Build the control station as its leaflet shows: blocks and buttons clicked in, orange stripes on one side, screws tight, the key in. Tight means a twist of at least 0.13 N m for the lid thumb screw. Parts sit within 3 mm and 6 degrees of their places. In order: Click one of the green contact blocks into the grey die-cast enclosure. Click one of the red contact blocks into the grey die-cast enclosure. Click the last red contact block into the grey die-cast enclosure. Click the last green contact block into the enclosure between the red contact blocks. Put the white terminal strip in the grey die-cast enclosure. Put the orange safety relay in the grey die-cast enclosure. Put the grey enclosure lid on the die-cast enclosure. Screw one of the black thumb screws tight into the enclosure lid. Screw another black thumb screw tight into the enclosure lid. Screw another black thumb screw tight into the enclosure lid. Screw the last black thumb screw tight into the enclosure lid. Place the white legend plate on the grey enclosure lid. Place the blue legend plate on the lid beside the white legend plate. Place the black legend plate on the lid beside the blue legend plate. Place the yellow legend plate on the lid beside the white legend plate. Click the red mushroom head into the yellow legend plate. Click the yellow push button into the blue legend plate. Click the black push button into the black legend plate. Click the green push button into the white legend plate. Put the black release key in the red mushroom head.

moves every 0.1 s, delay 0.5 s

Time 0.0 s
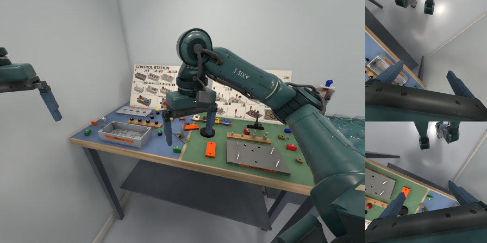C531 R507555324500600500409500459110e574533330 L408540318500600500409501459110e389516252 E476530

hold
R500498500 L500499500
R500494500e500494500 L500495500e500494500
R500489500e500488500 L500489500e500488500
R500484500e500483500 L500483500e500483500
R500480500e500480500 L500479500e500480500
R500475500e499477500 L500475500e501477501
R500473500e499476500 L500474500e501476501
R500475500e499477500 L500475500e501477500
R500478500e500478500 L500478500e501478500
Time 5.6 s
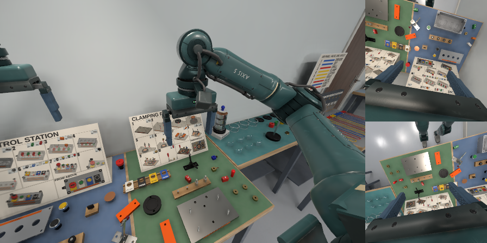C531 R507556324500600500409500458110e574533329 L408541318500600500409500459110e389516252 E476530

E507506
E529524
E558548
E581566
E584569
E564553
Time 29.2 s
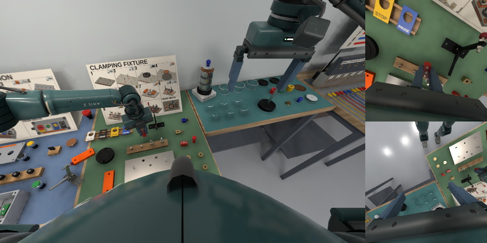C550 R546549318500600500400500499110e609526296 L455625338499600500588501547015e397546296 E500550

L450499456500503500500
L451499457500503501500
L453500457499503501500
L451501458499503500500
L449502460500503500500
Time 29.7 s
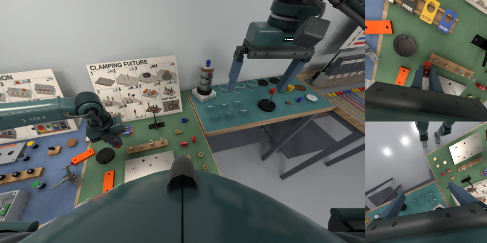C550 R546549318500600500400500499110e609526296 L433619318500600500590500543015e377541273 E500550

L447501463500503500500e505493438
L445501468500503501500
L444501473500504500500
L443501477499504500500
L441502479499503501500e508498477
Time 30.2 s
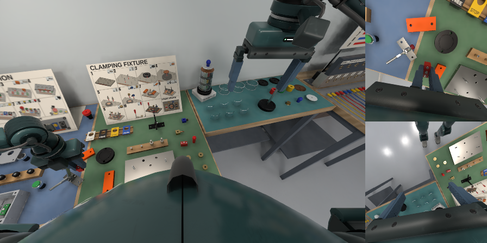C550 R546549318500600500400500499110e609526296 L407618294500600500593500538015e367537236 E500550

L441503480500503501500
L440501482500503500500
L439499483500503500500e501501497
L442498483500503501500e500505499
L445497482500503501500
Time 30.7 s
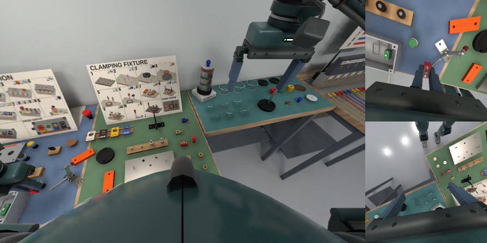C550 R546549318500600500400500499110e609526296 L377619277500600500595500532015e372532210 E500550

L449497484500503501500
L454498487
L460500489500502501500
L465504489e494507515
Re499502501 L472508491500501500500e495509515
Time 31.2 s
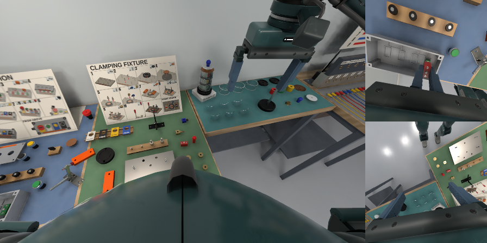C550 R546549318500600500400500499110e609526296 L345619267500600500596500527015e374533205 E500550

L480511494
L489512497
L497512499
L501507500
hold
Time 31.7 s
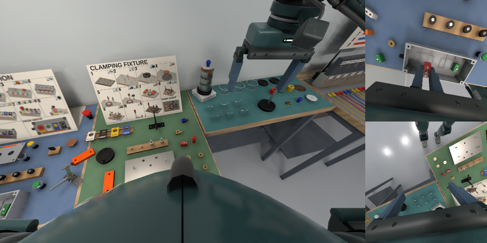C550 R546548318500600500400500499110e609526296 L321619259500600500597500523015e371535212 E500550

L500500500
hold
hold
hold
hold
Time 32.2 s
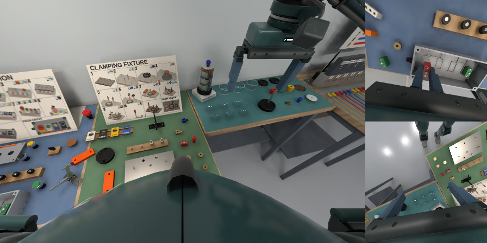C550 R546549318500600500400500499110e609527296 L316625258500600500597500523015e370537217 E500550

L500507499500501500500
L499515499
L499519500
L500520501
L500517500
L499512500
L499508500
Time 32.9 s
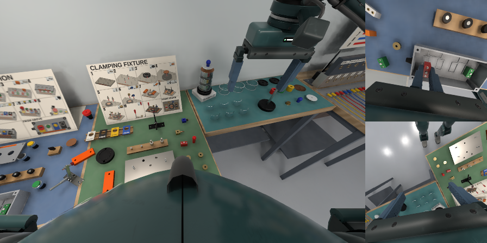C550 R546549318500600500400500499110e609527296 L316627257500600500597500522015e370537218 E500550

L500505500
L500505500e499499506
L500505499e499497508
L501506499e499498506
L501508499e499499507
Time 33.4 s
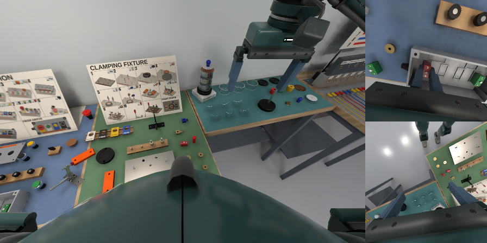C550 R546549318500600500400500499110e609527296 L315636257500600500597500522015e368539224 E500550

hold
hold
L501506499
L501504499
hold
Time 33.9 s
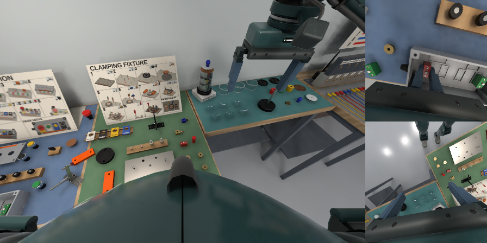C550 R546549318500600500400500499110e609527296 L315637258499600501597501522015e367538227 E500550

hold
hold
L501499499
L501495499
L500495499
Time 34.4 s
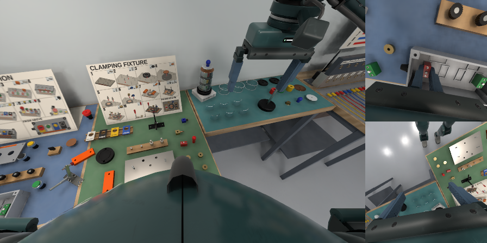C550 R546549318500600500400500499110e609527296 L315636257499600501597501522015e368538227 E500550

hold
L500499500
hold
hold
hold
hold
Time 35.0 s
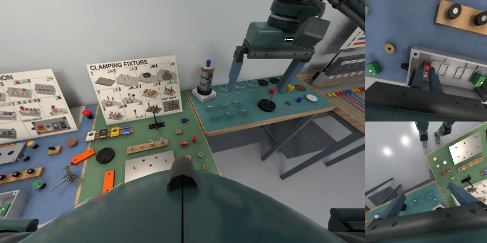C550 R546549318500600500400500499110e609527296 L316635257500600500598500522015e368538225 E500550

L500503500
L500505500
Le499499504
hold
hold
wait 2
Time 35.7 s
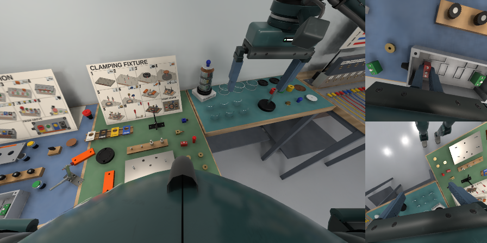C550 R546549318500600500400500499110e609527296 L315635257500600500598500522015e368538225 E500550

L500501500
L500503500
L500503500
L500504500
hold
L500503500
hold
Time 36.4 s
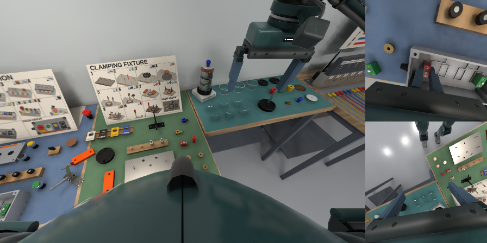C550 R546549318500600500400500499110e609527296 L316636257500600500597500522015e368537227 E500550

L500503501
L501503500
hold
L501503499
L500503499
L499503499
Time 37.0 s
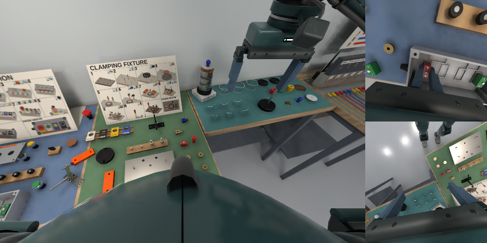C550 R546549318500600500400500499110e609527296 L315636257500600500598500522015e368537227 E500550

hold
L499503500
hold
L499503501
hold
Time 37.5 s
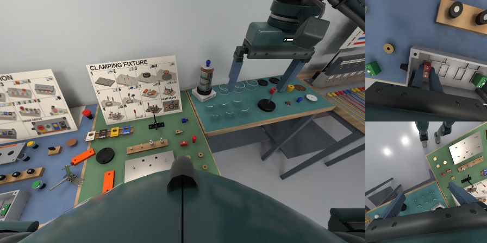C550 R546549318500600500400500499110e609527296 L315636257499600501598500522015e368537227 E500550

L500503502
hold
L501503501
L502503501
L503503501
hold
L503503500
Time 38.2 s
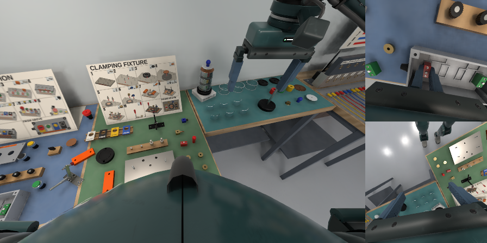C550 R546549318500600500400500499110e609527296 L315636257500600500598500522015e367538228 E500550

L503503498
L502503498
L501503497
L501503496
hold
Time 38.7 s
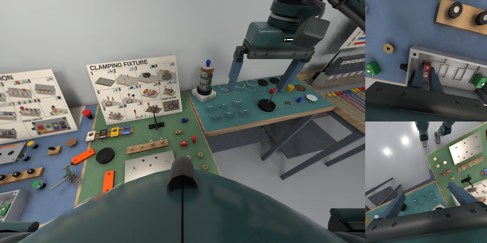C550 R546549318500600500400500499110e609527296 L315636257499600500597501523015e368537226 E500550

L500503496
hold
L499501499
L499502499
L499503499
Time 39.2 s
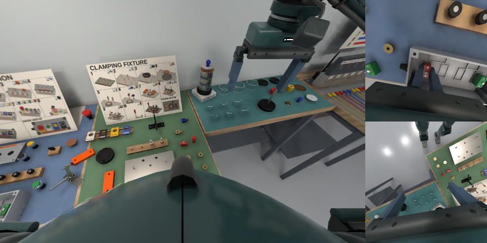C550 R546549318500600500400500499110e609527296 L316636257499600501598501522015e368537226 E500550

L500504499
hold
L500504499
L500505499
hold
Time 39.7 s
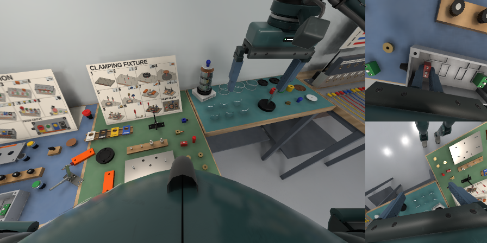C550 R546549318500600500400500499110e609527296 L315637257500600500597500522015e368537227 E500550

L500505500500500500500
L500505500499500499500
hold
L499501500500500500500
hold
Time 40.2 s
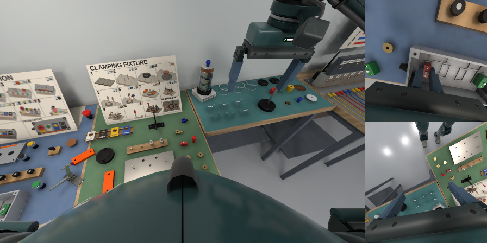C550 R546549318500600500400500499110e609527296 L315637257500600500597500522015e367538228 E500550

hold
hold
hold
hold
hold
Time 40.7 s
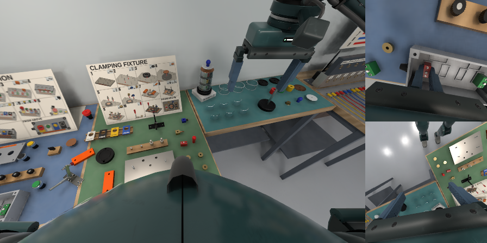C550 R546549318500600500400500499110e609527296 L315637257500600499597500522015e368538228 E500550

hold
hold
L500501500500500500519
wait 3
L500498500
L499491500
L500483499
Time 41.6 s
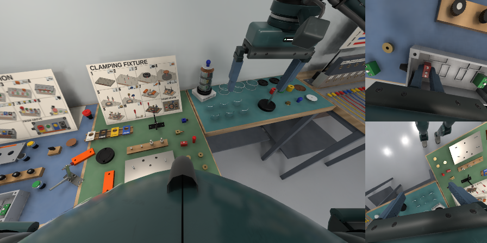C550 R546549318500600500400500499110e609527296 L316637257500600499597500522022e368538228 E500550

L501474500501500500500
L507468501501502500500
L524472505500505500500
L543480509500507500500e509486468
L555490512500510500500e510488471
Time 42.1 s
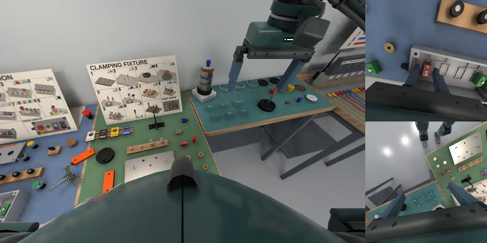C550 R546549318500600500400500499110e609527296 L315635257500600499597500522034e368537227 E500550

L561497513500512500500e508489480
L563500514500513499500e506490487
L563500515500513499500e504493492
L563500515500514499500e502495496
L564500514500515499500e500497501
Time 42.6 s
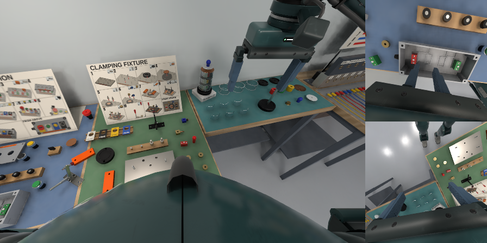C550 R546549318500600500400500499110e609527296 L328621259499600500599501514034e371531212 E500550

L566501514500516499500e497499508
L566502514500516500500e494503515
L565502515500517500500e491506521
L564500515500517499500e490510528
L564499516500517499500e489514538
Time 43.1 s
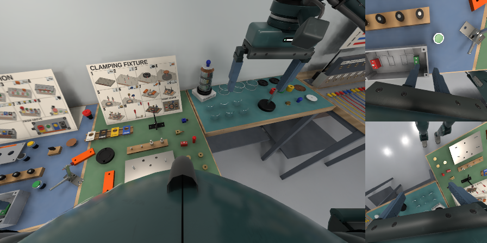C550 R546549318500600500400500499110e609527296 L362621267499600500599501489034e374526205 E500550

L563498518500517499500e490518549
L562499522500518500500e492522560
L561500525500518500500
L558500528500517499500
L557499531500517499500
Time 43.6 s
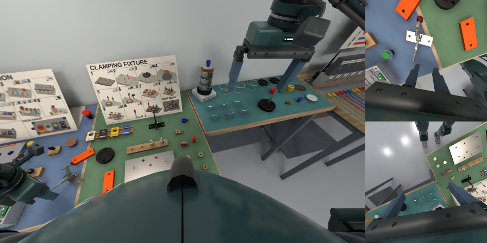C550 R546548318500600500400500499110e609527296 L397621275499600500591501459034e371528214 E500550

L556499533500517500500e524521576
L555500535500517500500e532515573
L556500535500517500500
L559500534500517499500
L558500533501516499500
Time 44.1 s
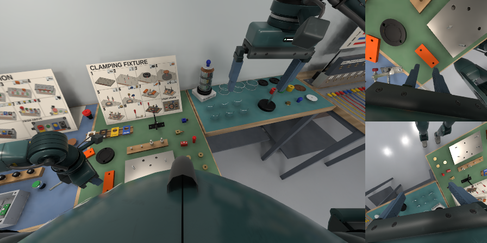C550 R546549318500600500400500499110e609527296 L430621289499600500573501432034e368541248 E500550

L556500533501515500500
L554501532500514500500
L553501531500513499500
L549501529501512499500
L545502527501510499500
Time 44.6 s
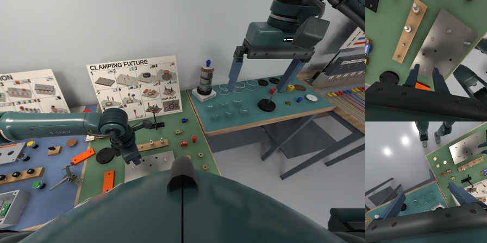C550 R546549318500600500400500499110e609527296 L460621307499600500548501412034e387550285 E500550

L539504525501508499500
L532507521501506499500
L524512516500505500500
L516516510500504500500
L508517505
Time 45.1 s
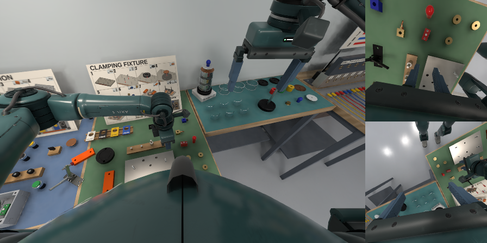C550 R546549318500600500400500499110e609527296 L488621324499600501525501403034e414554305 E500550

L502514502501501499500
L499508501
hold
L500501500
hold
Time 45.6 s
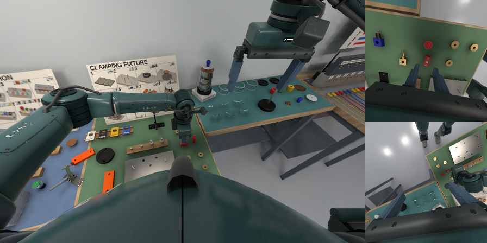C550 R546549318500600500400500499110e609527296 L502627333499600500515500401034e432557310 E500550

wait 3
L501505499500502500500
L502510498499504501500
L502514498
L502516499500501500500
L501514499
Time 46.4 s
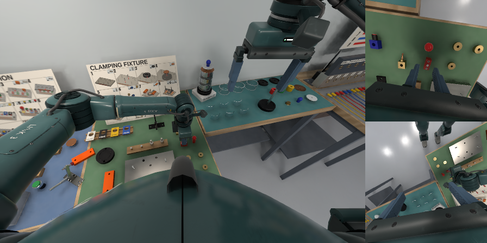C550 R546549318500600500400500499110e609527296 L502630333500600501515501401034e433559309 E500550

L501510499
L501505499
hold
hold
L500500500500500500466
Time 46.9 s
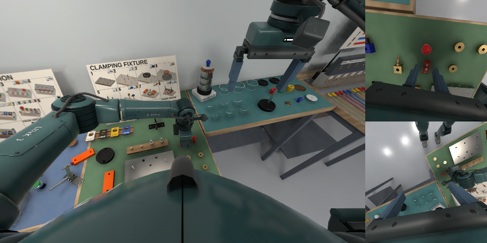C550 R546549318500600500400500499110e609527296 L503636333499600500511500401034e435561309 E500550

hold
hold
hold
hold
hold
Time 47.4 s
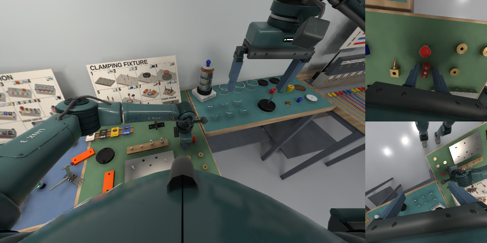C550 R546549318500600500400500499110e609527296 L503638332500600500511501401034e436563308 E500550

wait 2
L499492500
L498482500500499500500
L496472500500496500500
L493466498500492500500
L481464493500488500500
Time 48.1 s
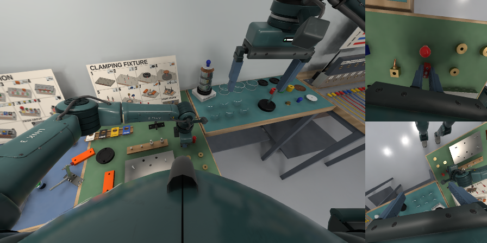C550 R546549318500600500400500499110e609527296 L503638332500600500511501401015e436563308 E500550

L468465486500484500500e464480497
L454474478499479500500
L447484473499475500500
L442490473499473500500
L439492474499471501500
